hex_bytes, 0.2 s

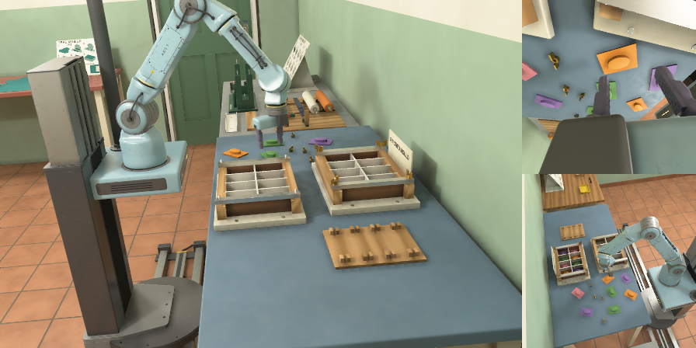R 23 502 1453, 1 100 0, -89 0 -46, 58. Base. Camera 603, -3 39 92, 100 7 0

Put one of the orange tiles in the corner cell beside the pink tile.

6FF77895980A7FB75B308800800800
